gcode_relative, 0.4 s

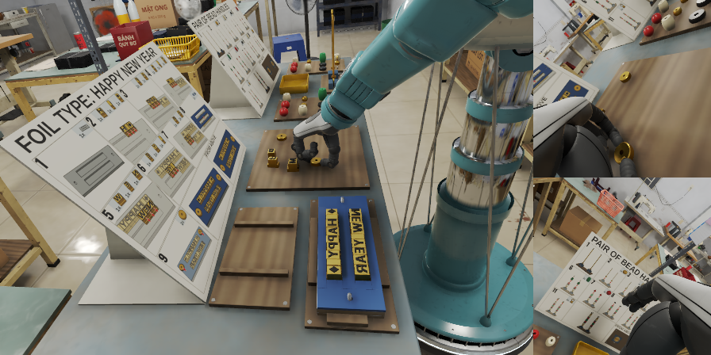R 464 -89 320, 0 0 -100, 100 0 0, 96, tips 15 -12 123, 21 106 124, 4 106 125. L 344 263 -2, 0 0 -100, -97 23 0, 10, tips 17 -29 107, 18 -63 108, 6 -44 64. Base. Camera 170 821 379, 38 -73 -56, -92 -38 -13

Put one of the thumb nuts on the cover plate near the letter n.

T2 G91 G1 X-2.7 Y2.0 Z7.2 A0.0 B0.0 C0.0 S0.0
